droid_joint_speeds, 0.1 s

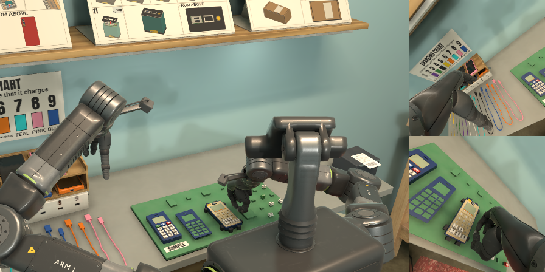R joints 73 48 -64 121 53 -100 64, 458 -198 47, -15 -9 -98, 99 -7 -15, 0, tips 18 36 106, 19 56 107, 7 43 67, -10 41 60, -22 41 54. L joints 114 49 -67 106 80 -101 53, 480 216 303, 0 0 -100, -100 0 0, 96, tips 15 12 123, 21 -106 124, 4 -106 125, -13 -107 122, -28 -104 102. Torso joints 232. Base. Camera -423 478 864, 76 -46 -46, -49 -87 6

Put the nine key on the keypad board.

[-0.05, -0.13, -0.07, 0.03, -0.10, -0.05, 0.13, 1.00, 0.000, 0.000, 0.000, 0.000, 0.000, 0.000, 0.000, 0.000, 0.000, 0.000, 0.000, 0.000, 0.000, 0.000, 0.000, 0.00, 0.00, 0.00, 0.00, 0.00, 0.00, 0.00, 0.00, 0.000, 0.000, 0.000, 0.000, 0.000, 0.000, 0.000, 0.000, 0.000, 0.000, 0.000, 0.000, 0.000, 0.000, 0.000, 0.000, 0.000, 0.000, 0.00]
